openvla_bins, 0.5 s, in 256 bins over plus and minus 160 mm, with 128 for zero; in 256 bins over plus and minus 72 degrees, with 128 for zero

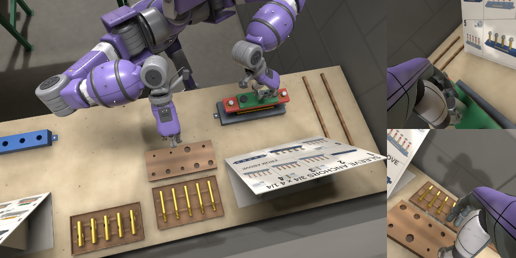R -66 8 748, -4 31 95, 24 93 -29, 46, tips 15 17 124, 24 77 125, 6 78 125, -10 41 66. L 250 -132 859, -4 30 95, -99 -12 0, 18, tips 16 -30 124, 23 -63 124, 6 -63 124, -10 -43 56. Base. Camera 920, 4 -31 -95

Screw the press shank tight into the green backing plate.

128 128 128 128 128 128 121 128 128 128 128 128 128 128 128 128 128 128 128 128 128 128 125 147 188 10 128 128 128 128 128 128 128 128 128 128 128 128 128 128 128
